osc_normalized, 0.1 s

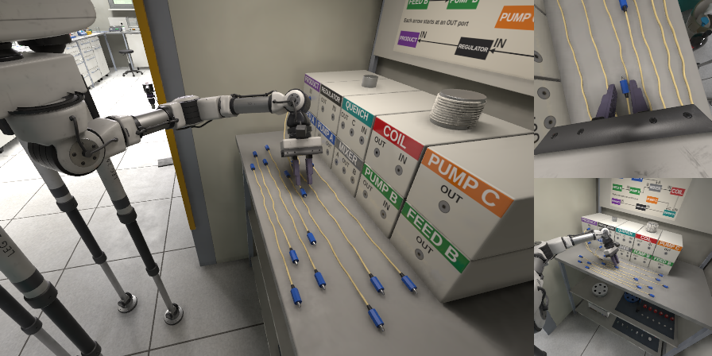R 735 237 46, 22 -48 -85, -91 -41 0, 24. Base. Camera 787 -355 454, -22 80 -56, 97 26 0

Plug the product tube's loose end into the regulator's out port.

[0.002, -0.003, -0.007, 0.000, 0.000, 0.000, 0.57, 0.000, 0.000, 0.000]
